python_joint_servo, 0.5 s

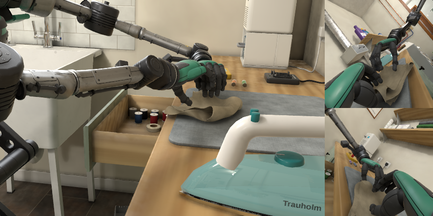R joints 71 20 -83 85 -149 11 -144, 565 169 229, 34 54 -77, 42 65 63, 41, tips 15 19 125, 21 74 125, 4 74 125, -12 75 121, -28 76 109. L joints 72 48 -80 51 -13 71 75, 593 231 207, 17 -65 -74, -18 72 -67, 22, tips 15 -28 125, 21 -65 126, 4 -66 125, -13 -66 122, -28 -69 109. Torso joints 245. Camera 607 -720 471, -13 94 -31, 99 15 3
right.servo_j([1.234, 0.348, -1.445, 1.480, -2.598, 0.196, -2.520])
right.gripper.move(0.041)
right.move_thumb(0.015, 0.019, 0.125)
right.move_index(0.021, 0.074, 0.125)
right.move_middle(0.004, 0.074, 0.125)
right.move_ring(-0.012, 0.075, 0.121)
right.move_little(-0.028, 0.076, 0.109)
left.servo_j([1.251, 0.837, -1.395, 0.883, -0.234, 1.241, 1.301])
left.gripper.move(0.022)
left.move_thumb(0.015, -0.028, 0.125)
left.move_index(0.021, -0.065, 0.126)
left.move_middle(0.004, -0.066, 0.125)
left.move_ring(-0.013, -0.066, 0.122)
left.move_little(-0.028, -0.069, 0.109)
torso.move(0.245)

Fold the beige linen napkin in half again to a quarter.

right.servo_j([1.235, 0.348, -1.447, 1.478, -2.597, 0.195, -2.519])
right.gripper.move(0.040)
right.move_little(-0.027, 0.076, 0.109)
left.servo_j([1.244, 0.827, -1.395, 0.868, -0.233, 1.245, 1.293])
left.gripper.move(0.024)
left.move_thumb(0.014, -0.027, 0.124)
left.move_index(0.021, -0.066, 0.126)
left.move_middle(0.004, -0.067, 0.125)
